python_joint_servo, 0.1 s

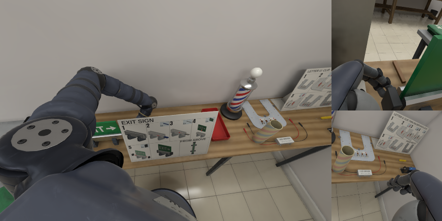R joints 3 95 7 123 78 -65 38, 459 -382 388, 0 0 -100, 100 0 0, 96, tips 15 -12 123, 21 106 124, 4 106 125, -13 107 122, -28 104 102. L joints 67 51 -118 79 107 -94 -97, 275 420 73, -47 57 -68, 76 65 3, 28, tips 14 -24 124, 23 -67 126, 6 -67 125, -10 -42 56, -22 -42 51. Torso joints 779. Base. Head 34 52. Camera 113 42 724, 51 34 -79, 56 -83 0
right.servo_j([0.049, 1.652, 0.122, 2.155, 1.353, -1.139, 0.662])
right.gripper.move(0.096)
right.move_thumb(0.015, -0.012, 0.123)
right.move_index(0.021, 0.106, 0.124)
right.move_middle(0.004, 0.106, 0.125)
right.move_ring(-0.013, 0.107, 0.122)
right.move_little(-0.028, 0.104, 0.102)
left.servo_j([1.177, 0.896, -2.064, 1.372, 1.862, -1.649, -1.701])
left.gripper.move(0.028)
left.move_thumb(0.014, -0.024, 0.124)
left.move_index(0.023, -0.067, 0.126)
left.move_middle(0.006, -0.067, 0.125)
left.move_ring(-0.010, -0.042, 0.056)
left.move_little(-0.022, -0.042, 0.051)
torso.move(0.779)
base.move(0.000, 0.000, 0.000)
head.move(0.592, 0.907)

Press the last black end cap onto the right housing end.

right.servo_j([0.049, 1.655, 0.123, 2.158, 1.353, -1.139, 0.666])
left.servo_j([1.174, 0.910, -2.067, 1.377, 1.855, -1.645, -1.707])
left.gripper.move(0.013)
left.move_thumb(0.017, -0.047, 0.118)
left.move_index(0.022, -0.053, 0.122)
left.move_middle(0.005, -0.056, 0.121)
left.move_little(-0.021, -0.041, 0.051)
